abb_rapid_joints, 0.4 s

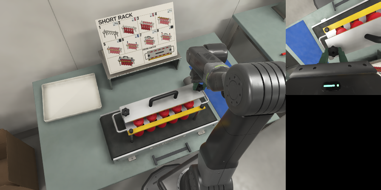R joints 25 22 99 0 58 2, 394 -227 292, 0 0 -100, 46 89 0, 30. Torso joints 467. Base. Camera 96 255 1082, 43 -26 -87, -50 -86 1
MoveAbsJ [24.9,21.8,99.3,0.0,58.4,2.3], vmax, fine, tool0;
g_MoveTo 30.4;
Set_torso [466.7];
Set_base [0.0,0.0,0.0];

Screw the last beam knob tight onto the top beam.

MoveAbsJ [25.0,21.8,99.4,0.4,58.7,37.7], vmax, fine, tool0;
g_MoveTo 20.8;
